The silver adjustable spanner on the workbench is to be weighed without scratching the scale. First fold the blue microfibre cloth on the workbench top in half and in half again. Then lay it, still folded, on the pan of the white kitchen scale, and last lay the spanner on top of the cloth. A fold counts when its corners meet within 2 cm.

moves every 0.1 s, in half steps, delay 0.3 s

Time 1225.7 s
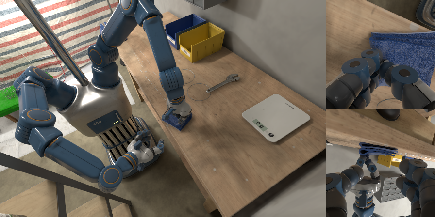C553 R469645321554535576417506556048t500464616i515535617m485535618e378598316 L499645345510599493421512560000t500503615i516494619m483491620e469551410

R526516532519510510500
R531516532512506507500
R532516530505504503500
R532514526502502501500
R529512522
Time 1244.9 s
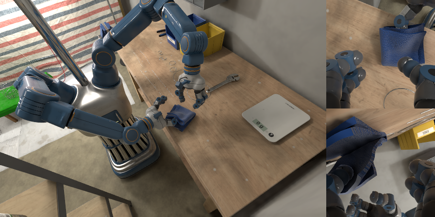C553 R487643355573526563450458576071t500453616i515546617m485546617e385581326 L510625354490593464419513557049t500537616i515465617m485465617e479565442

R512500499503528508500t500504500i500496500m500496500 L522492566517490498500
R512500499503526508500t500506499i500495499m500495499 L524492567517490498500
R509500500504522509500t500502500i500498500m500498500 L524492567517490498500
R507500499506520510500t500503500i500498500m500498500 L524494567517490498500
R506498497506518510500t500507498i500494499m500494499 L523492564518492496500
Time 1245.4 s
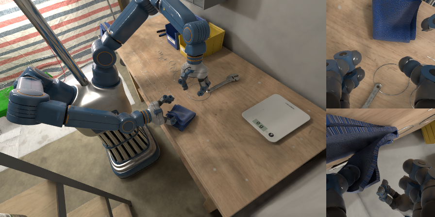C553 R490643356586531541476454586056t500460616i515539617m485539617e382581323 L516623370495597477414508550050t500537616i515465617m485464617e474560446

R505500494506514510500t500502500i500498500m500499500 L519492558517492498500
R505498494506512510500t500499500 L518494552514492499500
R505498496508510511500t500497501i500502501 L516496547513492498500
R505498498512508511500 L514496541513494498500
R505496498516508513500i500501500 L508496527508496497500
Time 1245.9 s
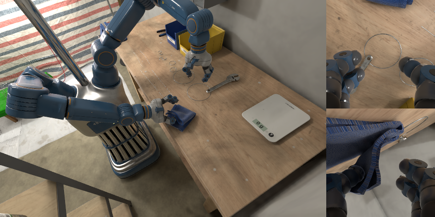C553 R492643355588538529494448585046t500466615i515534617m485534617e384575328 L522621387499600492410502544050t500537616i515465617m485464617e471556448

R504496497520510517500 L503498511
R505494498522514518500 L501498503502500501500
R507494499525516518500
R508494497525516518500
R507494495523514517500
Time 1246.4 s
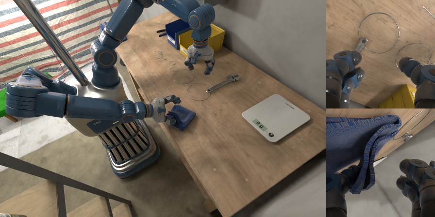C553 R493643354585545527510437577049t500463616i515535617m485536617e383576327 L525620395501600499408501540050t500537616i515465617m485464617e470555449

R505494496522514514500 L498500499
R505496496520512513500
R505496498519508512500
R505498496521504511500
R503498495521500511500
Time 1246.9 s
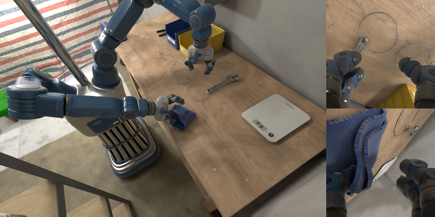C553 R495641353581552526530425558050t500463616i515535617m485536617e383578326 L525620395500600500408500540050t500537616i515465617m485464617e470555448

R503498495519498512500
R504498497517496511500
R503498499515494510500
R501498498512492511500
R501500498511490510500
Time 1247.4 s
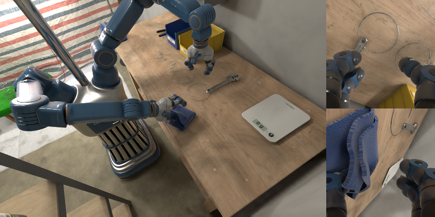C553 R497641352576556534540419543050t500463616i515535617m485536617e382589321 L525620395500600500408500540050t500537616i515465617m485464617e470555448

R502500501507490508500
R500500500505488507500
R499500502505486507500
R499500502503484506500
R498500504502482505500
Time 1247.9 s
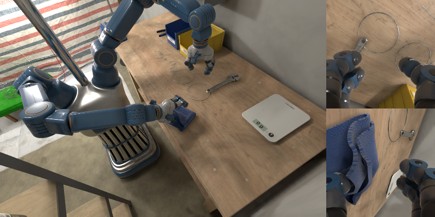C553 R497641352567559546544419539050t500463616i515535617m485536617e385597322 L525620395500600500408500540050t500537616i515465617m485464617e470555448

R498500504503480504500
R498500504501484503500e518520516
R499500502
hold
hold
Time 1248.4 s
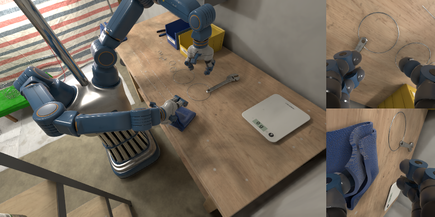C553 R497641352555560558542420543050t500463616i515535617m485536617e390602326 L525620395500600500408500540050t500537616i515465617m485464617e470555448

R500500500499498502500t500503500i500498500m500498500
R501502498t500505500i500495500m500496500
R501504498497498501500
R498504499496500503500t500505500i500495500m500496500
R496504498t500505500i500495500m500496500
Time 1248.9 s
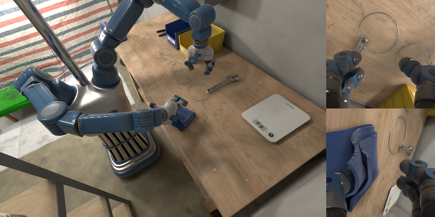C553 R497641352553561559541421545048t500464616i515535617m485535617e391603327 L525620395500600500408500540050t500537616i515465617m485464617e470555448

R496504498499500502500t500505500i500495500m500496500
R496504498497500501500t500505500i500495500m500496500
R498504499496500503500t500505500i500495500m500496500
R497504496t500505500i500495500m500496500
R496504498498500504500t500505500i500495500m500496500
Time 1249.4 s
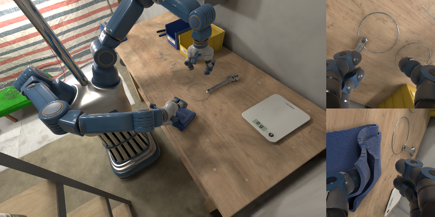C553 R496643351552563558543422547035t500471616i515528617m485530617e391602327 L525620395500600500408500540050t500537616i515465617m485464617e470555448

R497504496t500505500i500495500m500496500
R498504499497500501500t500505500i500495500m500496500
R496506498496500503500t500505500i500495500m500495500
Rt500505500i500495500m500495500
R498500499497500501500t500505500i500495500m500495500
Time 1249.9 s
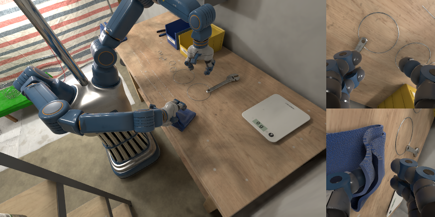C553 R496644351551565556544424548023t500478616i515522617m485525617e391602327 L525620395500600500408500540050t500537616i515465617m485464617e470555448

R500500500497500501500t500506500i500494500m500495500
Rt500506500i500493501m500495500
Rt500506500i500493502m500495500
Rt500506500i500492501m500495500
Rt500506499m500494502
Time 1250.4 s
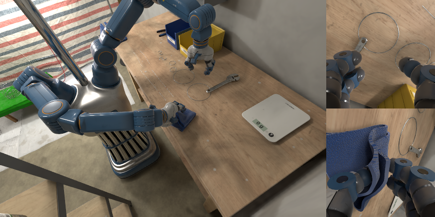C553 R495644350550568554545426550010t500484616i515516618m485519617e392601328 L525620395500600500408500540050t500537616i515465617m485464617e470555448

Rt500506499i500493498m500493502
Rt500507499m500492501
Rt500504499i500498499m500492499
Rt500502498
Rm500495498
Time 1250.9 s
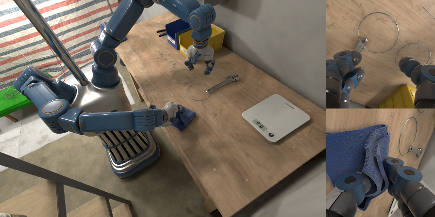C553 R495644350550568554545426550000t500490617i515511621m485513620e392601328 L525620395500600500408500540050t500537616i515465617m485464617e470555448

Rt500510494i499494497m500494497
Rt500516491i499490495m500490495
Rt500521488i499486493m500487493
R503490506498500504500t500520487
R508480511495500506500
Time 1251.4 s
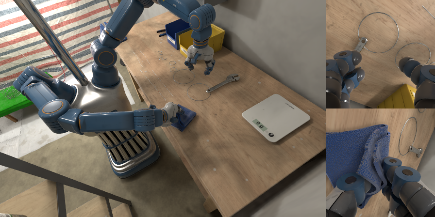C553 R495644350550568554545426550000t500489618i516509620m484509620e392601328 L525620395500600500408500540050t500537616i515465617m485464617e470555448

R510474515493498505500
R510474515493498505500
R511476517495500506500
R513476518495500506500
R515476519495500506500
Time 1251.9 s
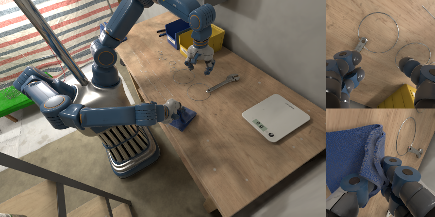C553 R497640353547571552548430553000t500491618i517509620m483509620e395597332 L525620395500600500408500540050t500537616i515465617m485464617e470555448

R515478519495500506500
R514482516494500503500
R512484515494500503500
R508490511m502487493
hold
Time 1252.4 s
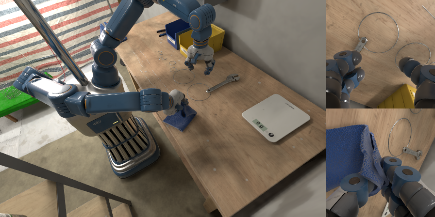C553 R501634357543576548551436557000t500491618i517509620m483509620e402594342 L525620395500600500408500540050t500537616i515465617m485464617e470555448

hold
hold
L507502490500492500500t500502500i500497500m500497500
R500498500 L518504478500482500500t500508500i500492500m500492500
L529506463500474500500t500513500i500486500m500487500
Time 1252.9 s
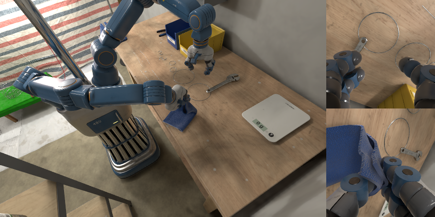C553 R502633359542578547552437558000t500491618i517509620m483509620e403593345 L525620395500600500408500540050t500537616i515465617m485464617e470555448

L534508457500470500500t500517500i500482500m500483500
L536510453500466500500t500519500i500480500m500481500
L537512452500464500500m500485500
L536512449499464497500t500509499
L532514447499464497500
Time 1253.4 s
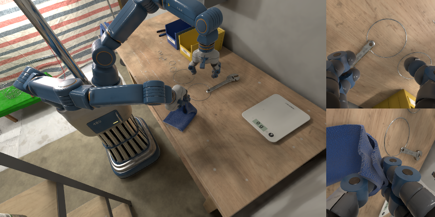C553 R502632359542578547552437558000t500491618i517509620m483509620e403593345 L531622386500600500402500520076t500550617i515451618m485452618e478562439

L526516446500464500500
L520520445500464500500
L515522445501464498500
L509524444501464498500
L501530442498464499500
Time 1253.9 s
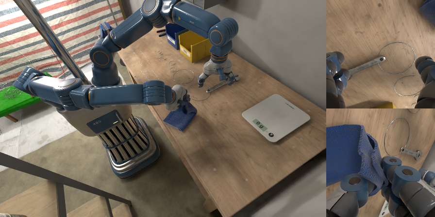C553 R502632359542578547552437558000t500491618i517509620m483509620e403593345 L540626372499600500401499486099t500562616i515440618m485440618e484571423

L497534442498464499500
L493534440500464500500
L491534439500464500500
L490534443501466498500
L491530448501470498500
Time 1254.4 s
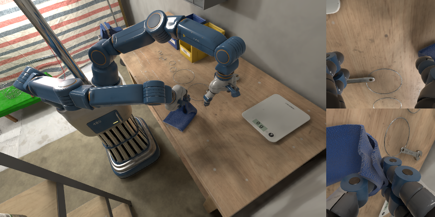C553 R502632359542578547552437558000t500491618i517509620m483509620e403593345 L541634356500600500412500453099t500562616i515439618m485440618e485580408

L494522461498478499500
L496516473498484499500
hold
L497502496500498500500
hold
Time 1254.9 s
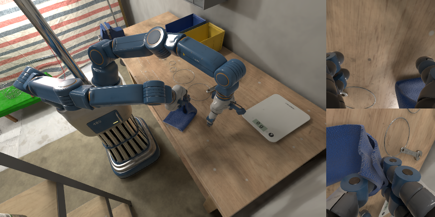C553 R502633359542578547552437558000t500491618i517509620m483509620e403593345 L539642342500600500428500431100t500562616i515439618m485440618e484587396

hold
hold
L501498503
R498496499
R498488499
R496482498
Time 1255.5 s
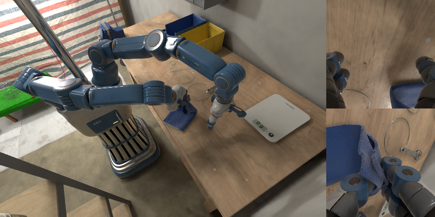C553 R502632359542578547552437558000t500491618i517509620m483509620e403593345 L539643341500600500430500429100t500562616i515439618m485440618e484587396

R496480498
R496480498
R496482498
R498488499
hold
